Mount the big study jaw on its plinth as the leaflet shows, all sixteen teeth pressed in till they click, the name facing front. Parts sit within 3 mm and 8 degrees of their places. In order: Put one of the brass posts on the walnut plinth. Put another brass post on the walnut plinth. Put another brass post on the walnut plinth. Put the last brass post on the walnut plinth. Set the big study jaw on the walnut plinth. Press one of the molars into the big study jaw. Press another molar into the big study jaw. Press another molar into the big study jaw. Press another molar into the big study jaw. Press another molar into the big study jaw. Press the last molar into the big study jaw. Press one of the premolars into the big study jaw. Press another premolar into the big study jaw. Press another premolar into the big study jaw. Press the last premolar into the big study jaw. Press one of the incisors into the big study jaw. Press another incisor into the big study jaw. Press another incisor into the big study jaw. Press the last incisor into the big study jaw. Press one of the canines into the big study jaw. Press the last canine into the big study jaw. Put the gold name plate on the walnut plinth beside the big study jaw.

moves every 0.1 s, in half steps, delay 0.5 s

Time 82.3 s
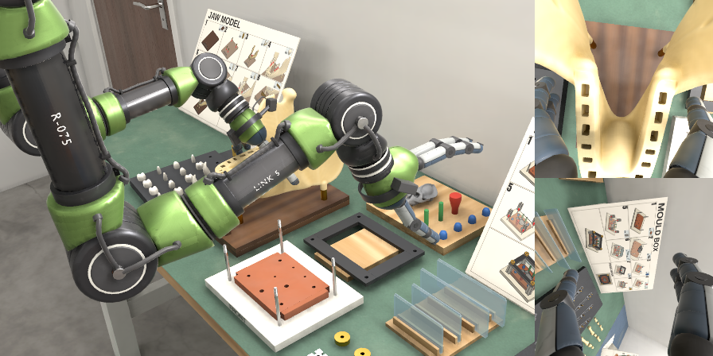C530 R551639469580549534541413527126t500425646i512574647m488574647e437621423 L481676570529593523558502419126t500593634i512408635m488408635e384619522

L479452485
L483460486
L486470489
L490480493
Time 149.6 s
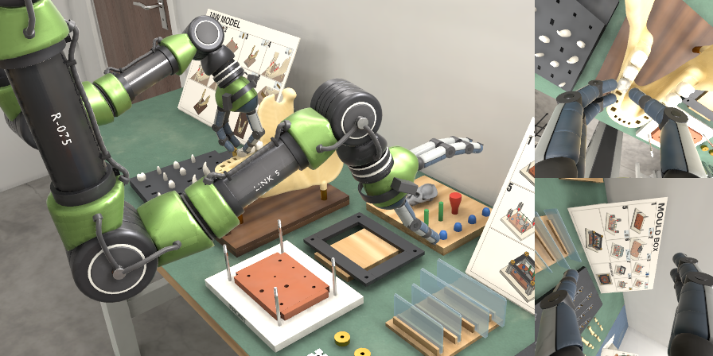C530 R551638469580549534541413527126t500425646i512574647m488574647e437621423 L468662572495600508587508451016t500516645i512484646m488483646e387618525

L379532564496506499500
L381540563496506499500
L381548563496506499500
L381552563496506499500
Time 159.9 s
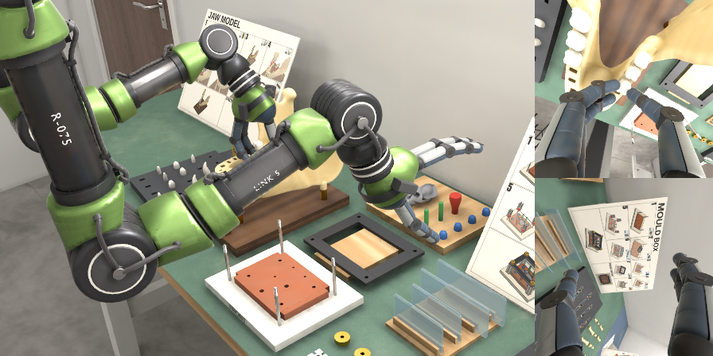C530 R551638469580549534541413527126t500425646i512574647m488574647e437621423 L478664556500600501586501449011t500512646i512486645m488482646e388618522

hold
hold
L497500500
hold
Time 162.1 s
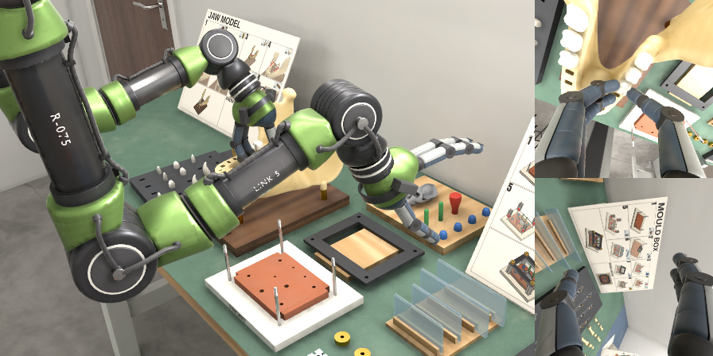C530 R551639469580549534541413527126t500425646i512574647m488574647e437621423 L478666556500600501586500449012t500513646i512486645m488482646e388618522

L499484499
L499474499
L492468503t500503500i500500501
L483466512i500498501
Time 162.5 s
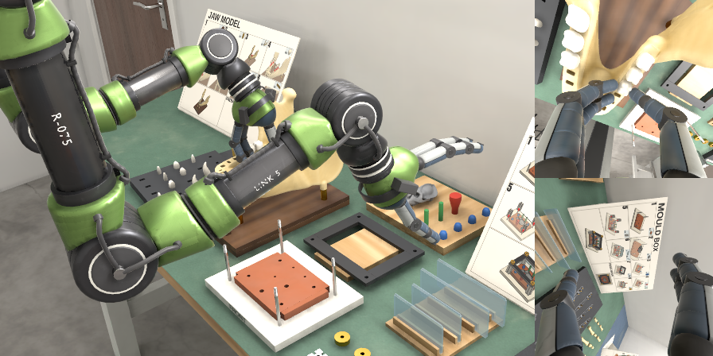C530 R551639469580549534541413527126t500425646i512574647m488574647e437621423 L478666556500600501586501449017t500516646i512484645m488480646e388618522

L464470526i500497501
L443476542i500497501
L419492561
L404508574500502500500
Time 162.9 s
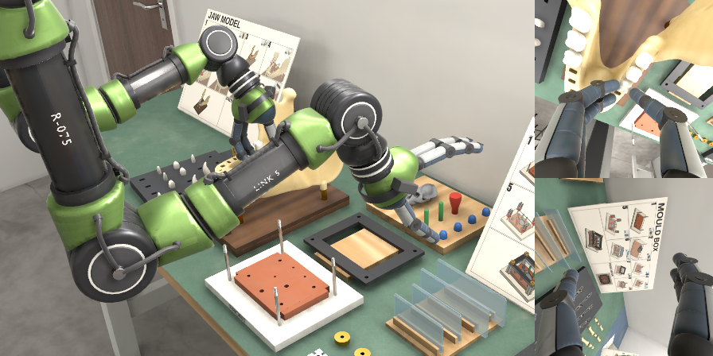C530 R551638469580549534541413527126t500425646i512574647m488574647e437621423 L478663556500600501586501449014t500516646i512486645m488482646e388618523

L397524575
L395534571
L396542570
L396548570
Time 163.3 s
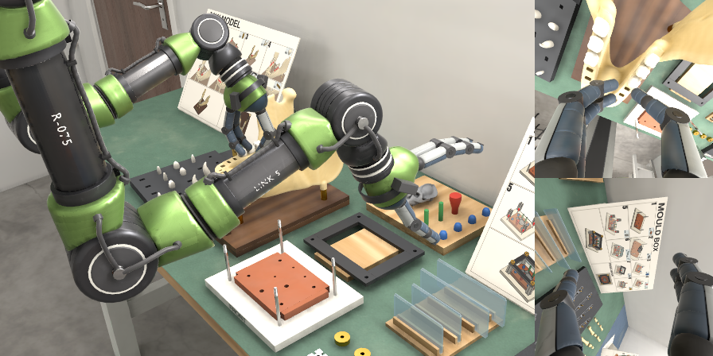C530 R551639469580549534541413527126t500425646i512574647m488574647e437621423 L472658561500600501586500449018t500519646i512484646m488482646e385619523

L398550568
L399552564
L405552558
L412552554
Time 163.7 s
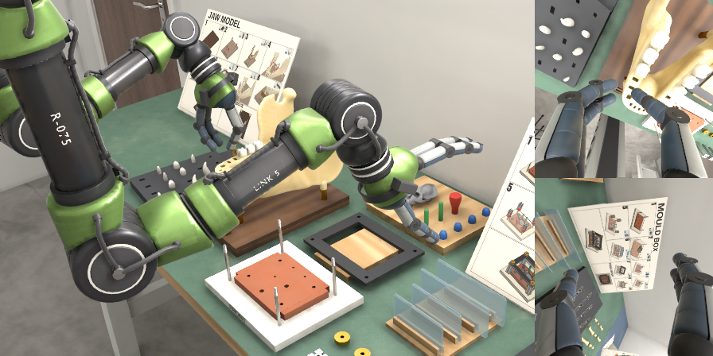C530 R551638469580549534541413527126t500425646i512574647m488574647e437621423 L455662574501600501585500448019t500519646i512483646m488482646e379620522

L426550545
L440548539
L455544529
L469540520
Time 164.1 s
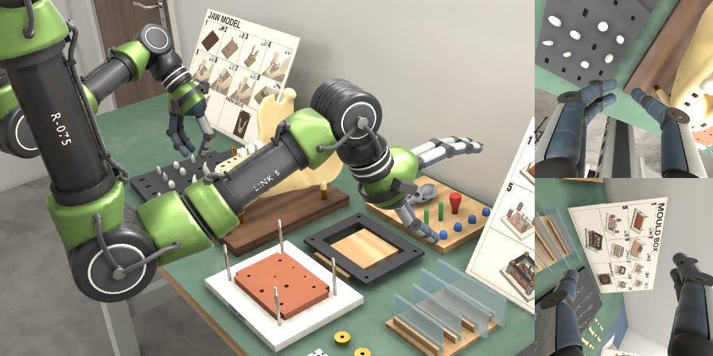C530 R551638469580549534541413527126t500425646i512574647m488574647e437621423 L438671585501600501585500448019t500519646i512483646m488482646e375620522

L482532510
L490524504
L496514499
hold
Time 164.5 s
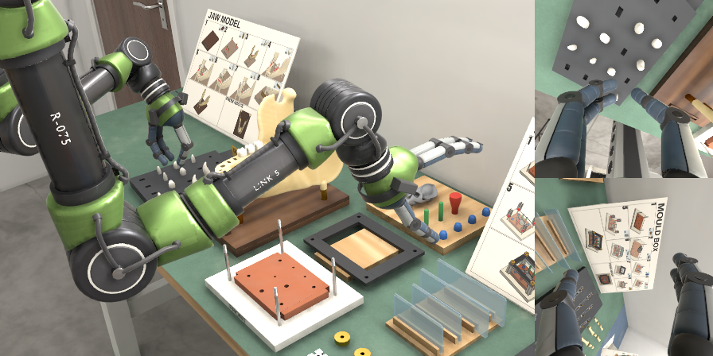C530 R551638469580549534541413527126t500425646i512574647m488574647e437621423 L427679592501600501585500448019t500519646i512483646m488482646e375620523

hold
hold
hold
hold
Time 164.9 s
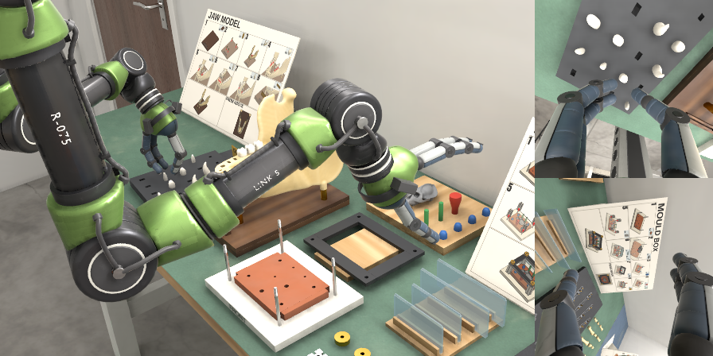C530 R551638469580549534541413527126t500425646i512574647m488574647e437621423 L423685595500600501585500448019t500519646i512483646m488482646e374620525

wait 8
L499512499500502500500
L497528497
L497538497
L496540496
L497532497
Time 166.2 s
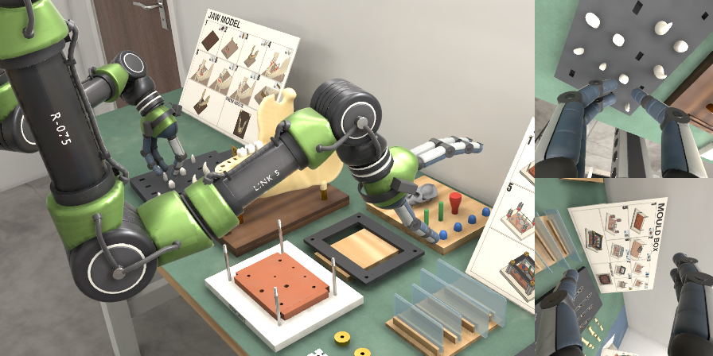C530 R551638469580549534541413527126t500425646i512574647m488574647e437621423 L423686595500600501585500448019t500519646i512483646m488482646e374620525

L497524497
hold
hold
hold
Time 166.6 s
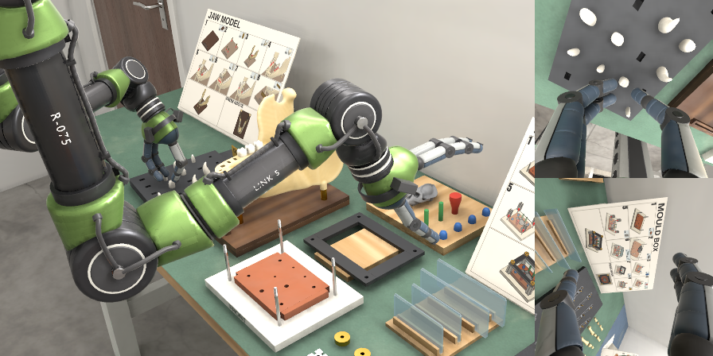C530 R551638469580549534541413527126t500425646i512574647m488574647e437621423 L423690594500600501585500447019t500519646i512483646m488482646e375620525

hold
Lt500494499i500507498
hold
Lt500494499
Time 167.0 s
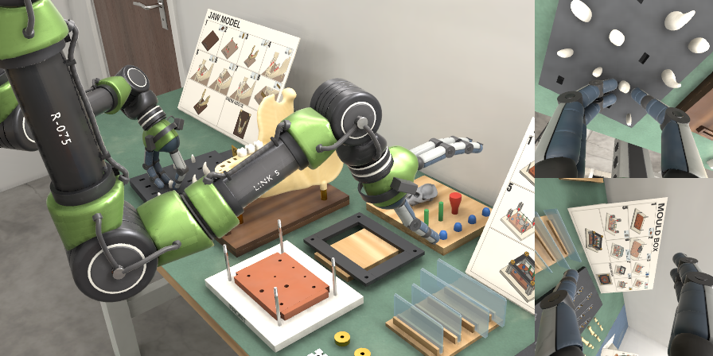C530 R551638469580549534541413527126t500425646i512574647m488574647e437621423 L423694594500600501585500447019t500519646i512483646m488482646e375619526

Lt500494499i500506498
Lt500494498i500506497
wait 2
Lt500496499
Li500507498
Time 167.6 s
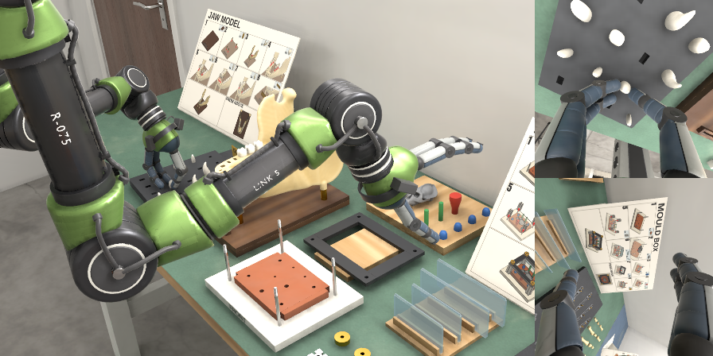C530 R551638469580549534541413527126t500425646i512574647m488574647e437621423 L423694594500600501585500447012t500514645i512487645m488482646e375619526

hold
hold
L499496499
L499490499
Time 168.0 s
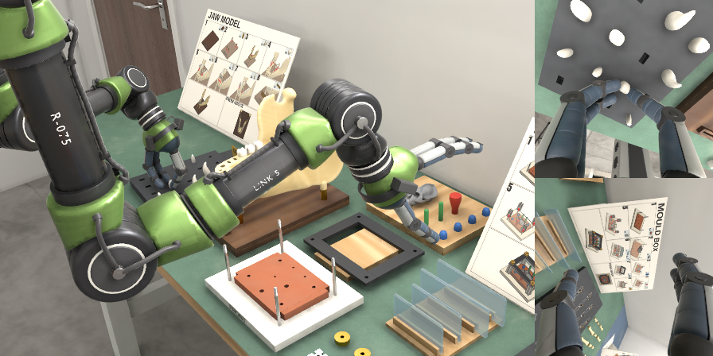C530 R551638469580549534541413527126t500425646i512574647m488574647e437621423 L423694594500600501585500447010t500512645i512487645m488482646e375619526

L499484499
L500478500
L503468497
L507456496
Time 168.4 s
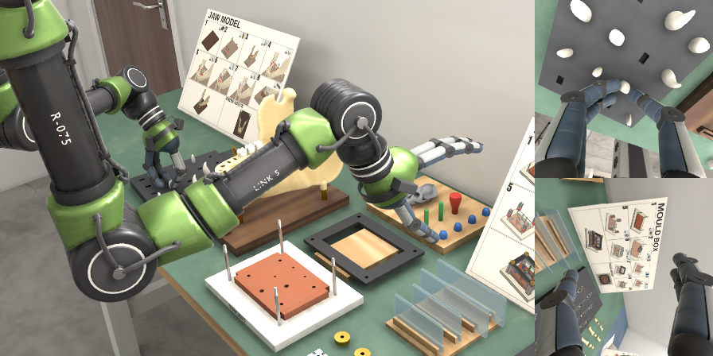C530 R551638469580549534541413527126t500425646i512574647m488574647e437621423 L423694594500600501585500447010t500513645i512488645m488482646e375619526

L520442486
L536428477500496500500
L556416465500494500500
L571406458500490500500
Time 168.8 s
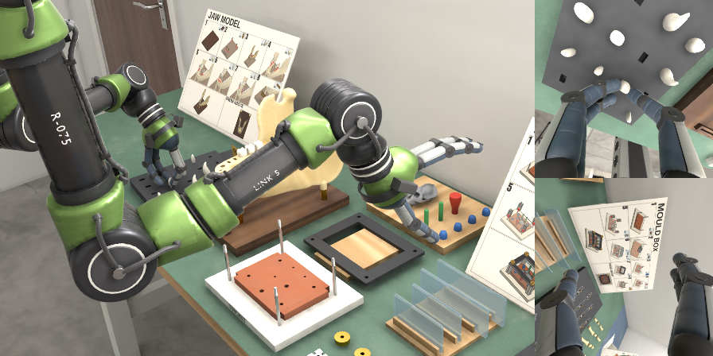C530 R551638469580549534541413527126t500425646i512574647m488574647e437621423 L423692594500600501585500447010t500513645i512488645m488482646e375620526

L580402452500490500500
L583402446500488500500
L585408443499488499500
L587418439499488499500
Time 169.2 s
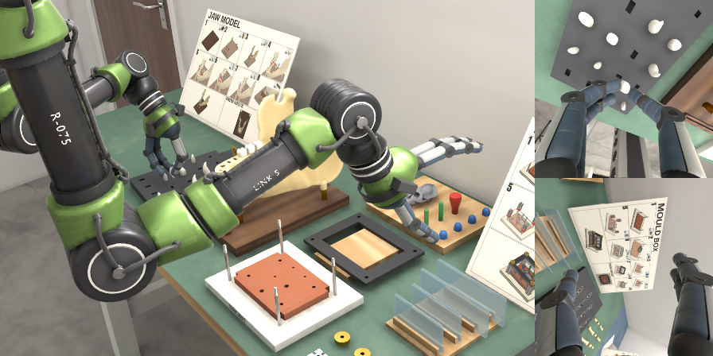C530 R551638470580549534541413527126t500425646i512574647m488574647e437621423 L426684593500600501585501448010t500513645i512488645m488482646e375620524

L587434439499490499500
L584452442499490499500
L577474446
L566494452500494497500
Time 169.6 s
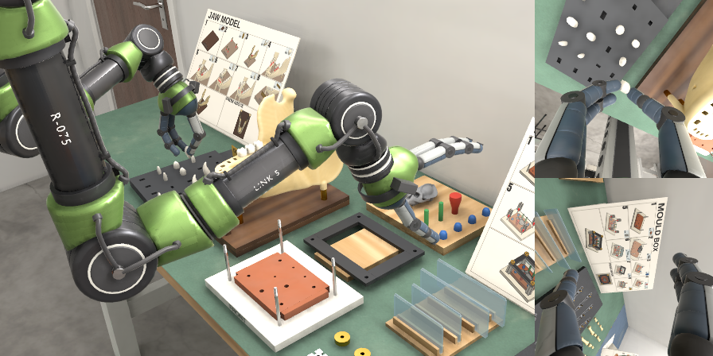C530 R551638469580549534541413527126t500425646i512574647m488574647e437621423 L440666584499600502588501453010t500513645i512488645m488482646e376620522

L547514462
L531524474
L515526487
L504524493500500500500
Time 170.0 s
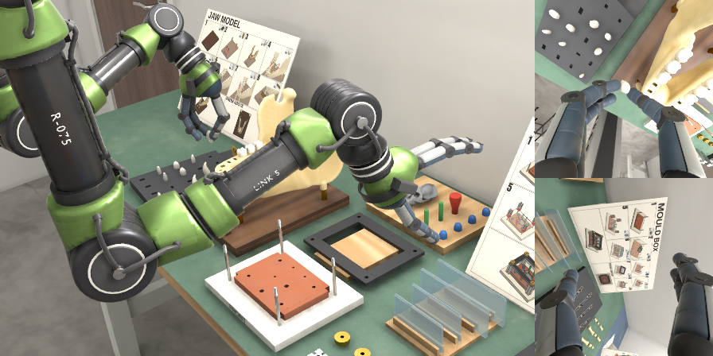C530 R551638469580549534541413527126t500425646i512574647m488574647e437621423 L455655575499600501591501459010t500513645i512488645m488482646e380619522

hold
hold
L499502499
hold
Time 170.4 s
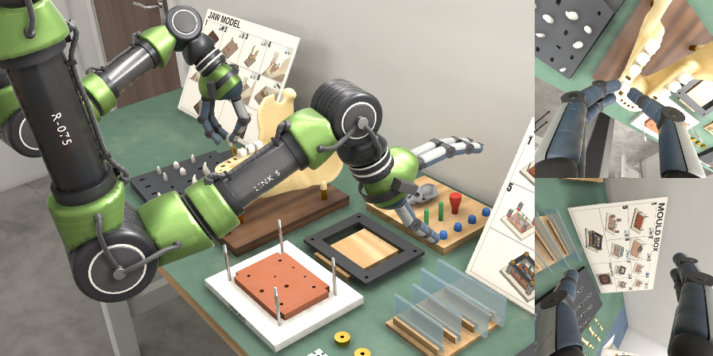C530 R551639469580549534541413527126t500425646i512574647m488574647e437621423 L463657569500600501592501461010t500513645i512488645m488482646e382619522

hold
hold
hold
hold
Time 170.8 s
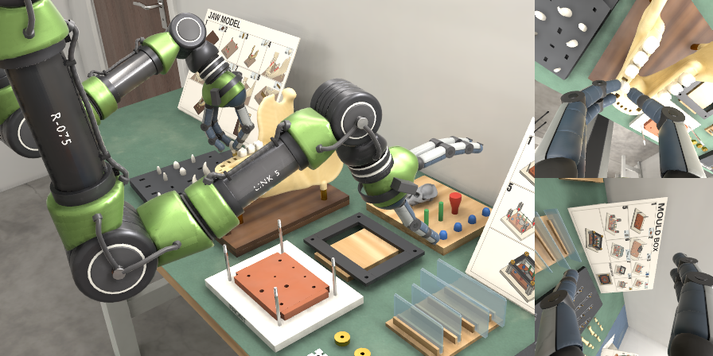C530 R551638469580549534541413527126t500425646i512574647m488574647e437621423 L464660569500600501592501461010t500513645i512488645m488482646e381619522

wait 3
L499504499497500497500
L499508499494500494500
L499512499
L497512500
L499512499
L497510497
L497510497
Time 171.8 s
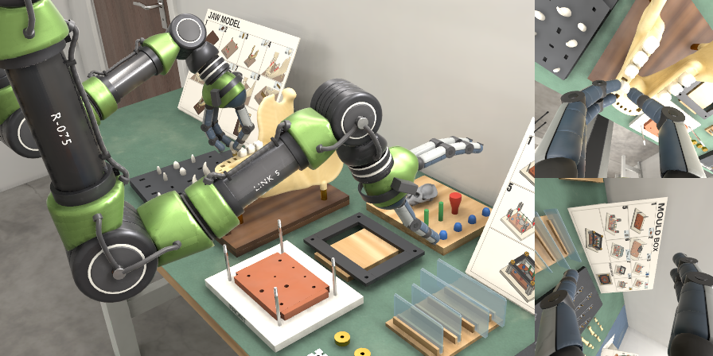C530 R551638469580549534541413527126t500425646i512574647m488574647e437621423 L464660569500600501592500461010t500513645i512488645m488482646e381619522

L499508499
L499506499
L499504499
L497502500
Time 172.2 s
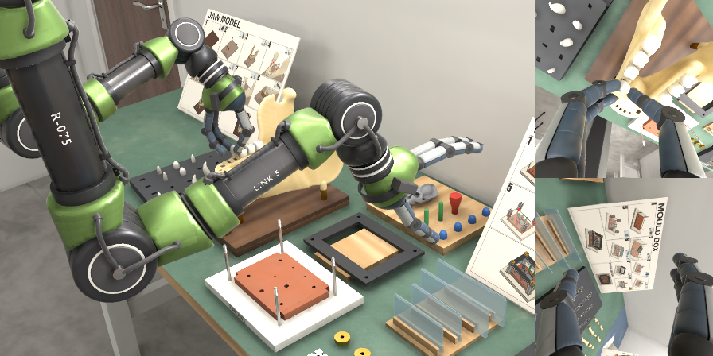C530 R551638469580549534541413527126t500425646i512574647m488574647e437621423 L464663569502600499592497461010t500513645i512488645m488482646e381620521

L497502500
hold
hold
hold
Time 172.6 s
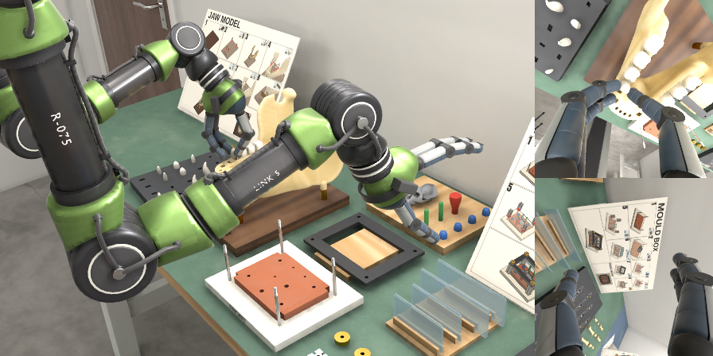C530 R551638469580549534541413527126t500425646i512574647m488574647e437621423 L464664568502600499592497461010t500513645i512488645m488482646e381620521

L499502499
L500506497
L500510497
L499510499
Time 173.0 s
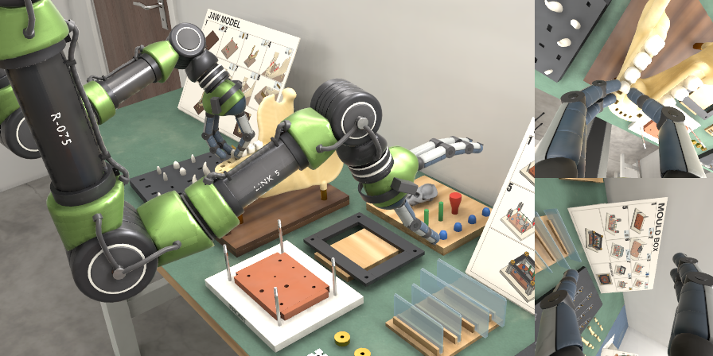C530 R551638469580549534541413527126t500425646i512574647m488574647e437621423 L464665569502600499592497461010t500513645i512488645m488482646e381620521

L500510500
L500512500
hold
Li500505498
hold
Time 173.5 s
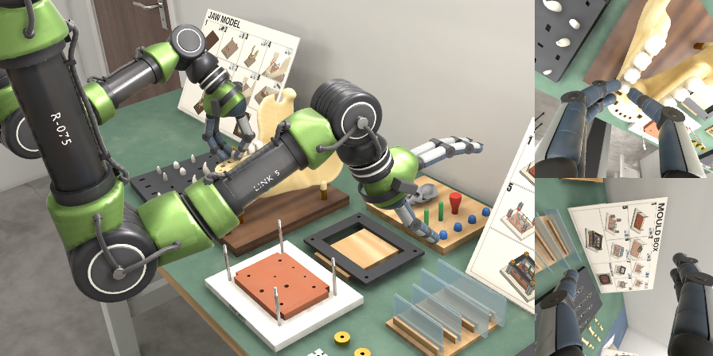C530 R551638469580549534541413527126t500425646i512574647m488574647e437621423 L464666568502600499592497461010t500513645i512488645m488482646e381620521

hold
L499506499t500499499i500503499
L499502499t500501500i500501500
L499500499t500502500i500499500m500498500
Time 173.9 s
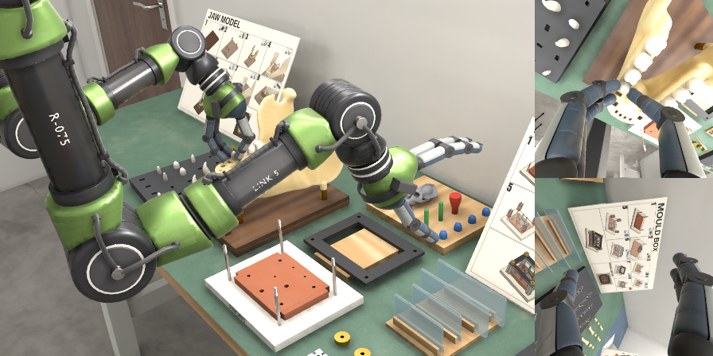C530 R551638469580549534541413527126t500425646i512574647m488574647e437621423 L464666569502600499592497461010t500512645i512487645m488483646e381619521

L497498500t500502500i500499500
hold
L496496499t500501500
L497494497m500498500
L497492497m500500501
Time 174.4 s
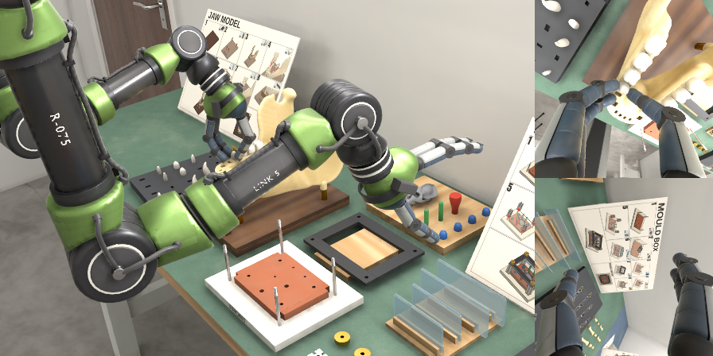C530 R551639469580549534541413527126t500425646i512574647m488574647e437621423 L464666569502600499592498461011t500513645i512486645m488482646e381620521

L497486497m500503500
L497478500
L493472507
L489472520t500503501i500500501m500501500
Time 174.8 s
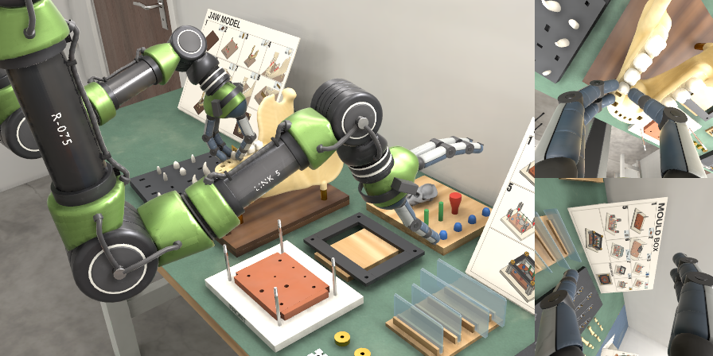C530 R551639469580549534541413527126t500425646i512574647m488574647e437621423 L464666569502600499592498461014t500514645i512485645m488481646e381620521

L478476543500504500500i500499501
L466486567501508501500t500504501i500498502
L453508588501512501500i500498501
L444536599501514501500
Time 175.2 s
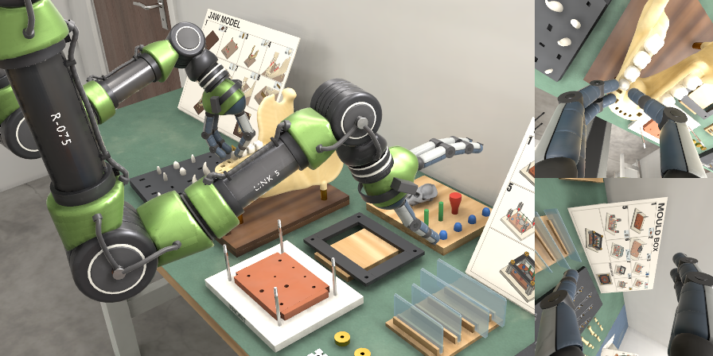C530 R551638469580549534541413527126t500425646i512574647m488574647e437621423 L464663569502600499592497461013t500514645i512485645m488483646e381620521

L444560593501514501500m500499501
L446574579503514503500
L457578559504512501500
L467578540504510501500
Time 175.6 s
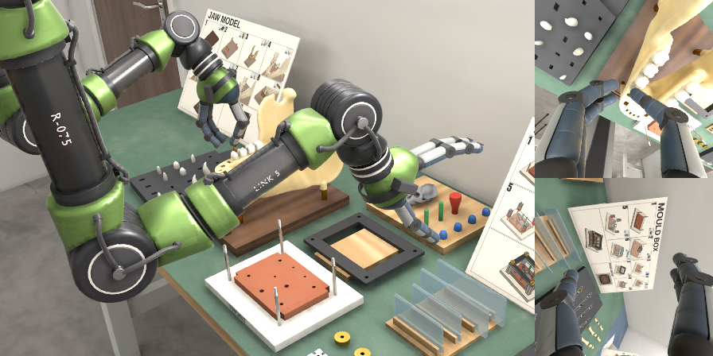C530 R551638469580549534541413527126t500425646i512574647m488574647e437621423 L459661578502600499590498457017t500518646i512483647m488483646e382619525

L479570524504508501500
L487560513
L493546507
L494532503
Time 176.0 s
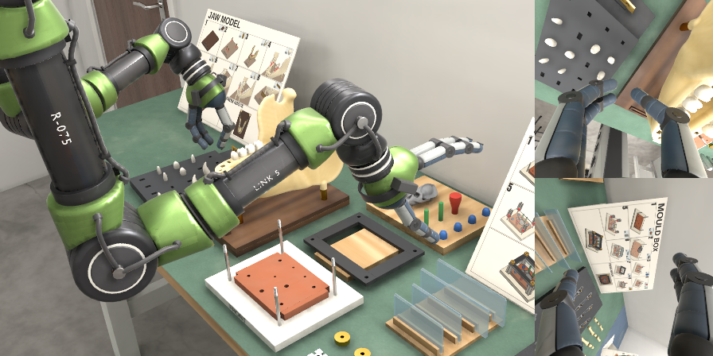C530 R551638470580549534541413527126t500425646i512574647m488574647e437621423 L450672592501600500587499450019t500518646i512483647m488482647e384617532

hold
hold
L499500499
hold
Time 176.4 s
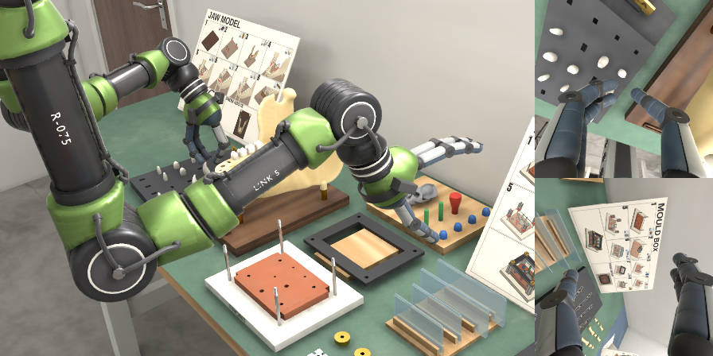C530 R551638469580549534541413527126t500425646i512574647m488574647e437621423 L448683596500600501585500447019t500518646i512483647m488482647e384617534

hold
hold
hold
hold
hold
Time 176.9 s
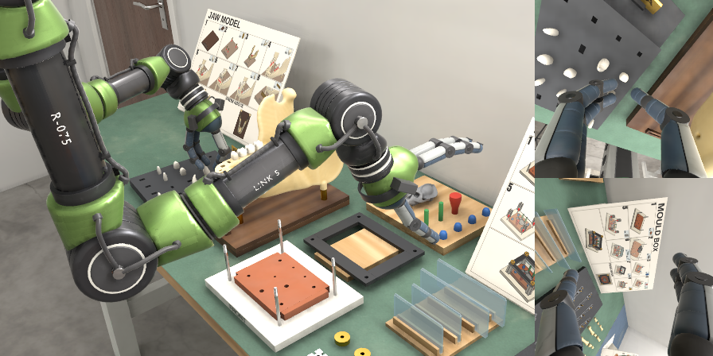C530 R551638469580549534541413527126t500425646i512574647m488574647e437621423 L447685596500600501585501447019t500518646i512483647m488482647e384617534

hold
L500514500
L499528501
L499538501
L499538501
L499532499
L499524499
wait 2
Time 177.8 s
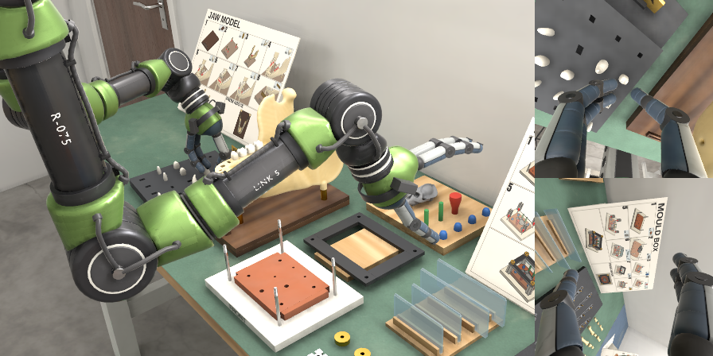C530 R551638469580549534541413527126t500425646i512574647m488574647e437621423 L447689597500600501585500447019t500518646i512483647m488482647e385616535

hold
hold
Lt500494499i500507498
hold
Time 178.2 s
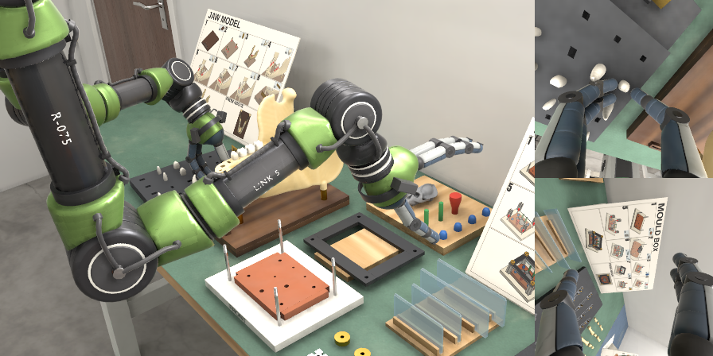C530 R551638469580549534541413527126t500425646i512574647m488574647e437621423 L447694597500600501585500447019t500518646i512483647m488482647e386616536

Lt500494499
Lt500494499i500506498
Lt500494499i500506498
hold
hold
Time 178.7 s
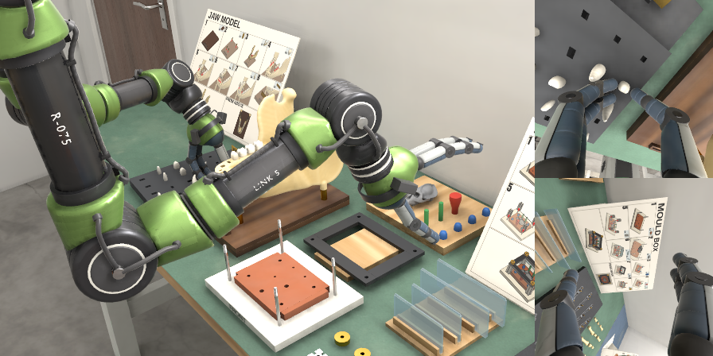C530 R551638469580549534541413527126t500425646i512574647m488574647e437621423 L447694597500600501585500447017t500518646i512484646m488482647e386616536

Li500507497
hold
hold
L499496499
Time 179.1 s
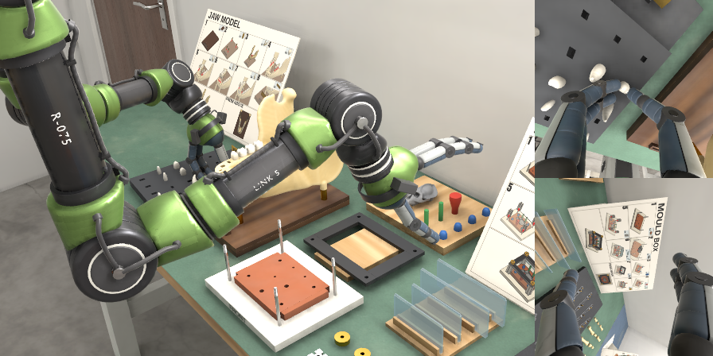C530 R551638469580549534541413527126t500425646i512574647m488574647e437621423 L447694597500600501585500447010t500512645i512487645m488482647e386616536

L499490499
L499484499
L499478499
L500468497
